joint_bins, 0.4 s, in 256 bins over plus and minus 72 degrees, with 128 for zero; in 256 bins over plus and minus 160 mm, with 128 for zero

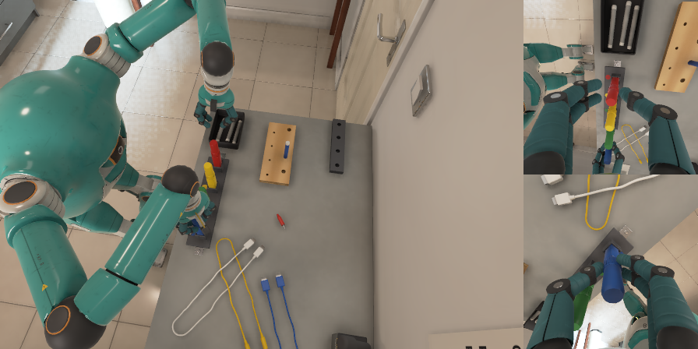R joints 123 74 -72 120 107 -92 -151, 440 -165 116, 0 0 -100, -70 -71 0, 18, tips 0 -18 145, 12 16 146, -12 19 146. L joints 142 63 -83 104 -57 96 73, 438 101 198, -12 0 -99, 99 1 -12, 24, tips 0 21 146, 12 -20 146, -12 -21 146. Torso joints 330. Base. Camera 639 -433 948, -6 46 -89, 99 15 2

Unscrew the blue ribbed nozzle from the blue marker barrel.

131 129 123 128 129 131 204 54 128 125 128 128 132 128 128 132 128 128 128 128 128 128 128 128 50 128 128 128 128 128 128 128 128 128 129 128 128 128
